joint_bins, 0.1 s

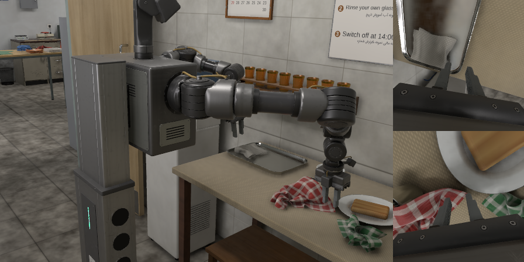R joints 93 53 -121 89 -56 -2 127, 531 -453 37, 10 0 -100, -1 -100 0, 31. L joints 95 9 -106 77 -73 -1 68, 615 94 133, 17 0 -98, -98 1 -17, 32. Torso joints 703. Base. Camera -636 -1086 689, 61 73 -31, 77 -64 2

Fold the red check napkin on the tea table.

128 128 125 129 133 127 129 72 129 128 128 128 127 129 128 73 126 128 128 128
